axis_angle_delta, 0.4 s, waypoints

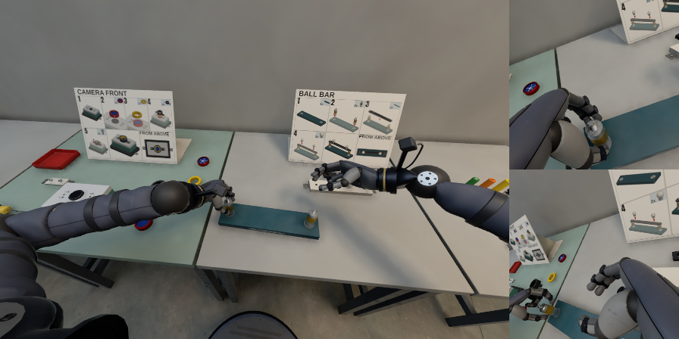R 487 -123 173, -28 88 -37, 95 21 -23, 37, tips 15 21 124, 24 72 125, 6 73 125, -10 40 65, -21 40 59. L 440 141 67, 3 -36 -93, -100 -6 -1, 33, tips 15 -23 125, 24 -71 126, 7 -71 125, -10 -40 65, -22 -39 60. Camera 131 11 555, 70 10 -71, 14 -99 0

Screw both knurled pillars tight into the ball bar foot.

right position: 0.1 0.1 0.2; rotation: 0.60 0.46 -0.65 37.5; gripper: 3.7; thumb: 0.0 0.0 0.0; index: 0.0 0.0 0.0; middle: 0.0 0.1 0.0; ring: 0.0 0.0 0.1; little: 0.1 -0.1 0.1
left position: -0.1 -0.1 0.1; rotation: 0.98 0.10 0.15 9.4; gripper: 3.3; thumb: 0.0 0.0 0.0; index: 0.0 0.0 0.0; middle: 0.0 0.0 0.0; ring: 0.0 0.0 0.1; little: 0.0 0.0 0.0
